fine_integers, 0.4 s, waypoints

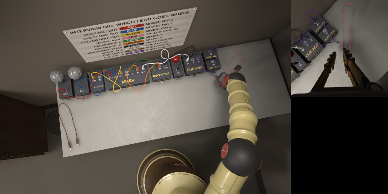R 717 -173 136, 31 -7 -95, -45 -89 -8, 24. Base. Camera 327 219 1294, 21 3 -98, 11 -99 -1
71694,-17297,13611,-30055,7327,-4969,2437,0,0,0

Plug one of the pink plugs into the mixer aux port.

70323,-21484,11289,-29985,8631,-765,2438,-7,11,0
